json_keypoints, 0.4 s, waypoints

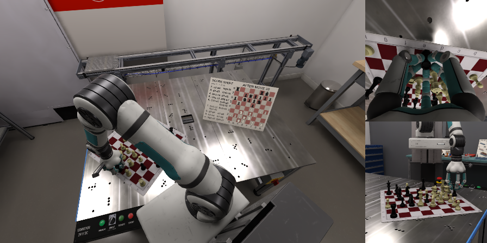R 498 234 55, 0 -1 -100, 92 -39 0, 23, tips 0 -19 146, 19 -6 146, 12 16 147, -11 16 147, -18 -6 147. Base. Camera 4 145 902, 50 -36 -78, -58 -81 0
{"arm": {"points": [498.1, 234.5, 175.4, 478.3, 242.2, 55.4, 517.6, 225.5, 55.4], "thumb": [0.0, -19.2, 146.5], "index": [18.8, -6.1, 146.5], "middle": [11.6, 15.9, 146.6], "ring": [-11.3, 15.6, 146.6], "little": [-18.3, -6.3, 146.7]}, "base": [0.0, 0.0, 0.000]}

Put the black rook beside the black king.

{"arm": {"points": [498.1, 234.4, 179.0, 486.4, 238.7, 59.0, 509.8, 228.8, 59.0], "thumb": [0.0, -13.8, 144.7], "index": [11.7, -4.0, 143.6], "middle": [7.0, 9.5, 143.4], "ring": [-6.7, 9.3, 143.5], "little": [-11.0, -3.7, 143.5]}}
